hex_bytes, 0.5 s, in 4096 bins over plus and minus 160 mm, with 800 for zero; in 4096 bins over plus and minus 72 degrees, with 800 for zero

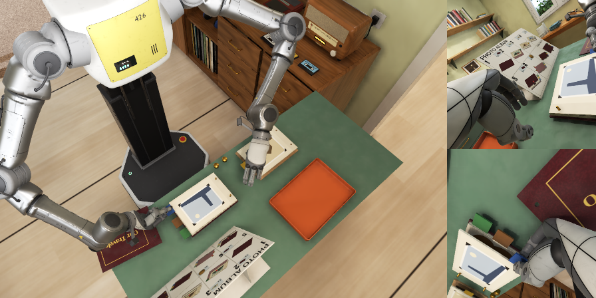R -186 1064 345, 80 11 59, -9 99 -6, 0, tips 18 44 131, 18 58 132, 7 47 70, -11 45 62. L 106 990 444, -7 94 -33, 18 34 92, 36, tips 14 -24 134, 26 -76 135, 7 -77 135, -11 -44 71. Base. Camera 1108, 1 87 49, 100 -1 0

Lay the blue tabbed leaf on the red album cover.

7FD7CD7F987E8017F7FFF8008157E87FE7E87E880180E7F58008137F5800800800800800800A69800800800800800800800800800800800800800800800
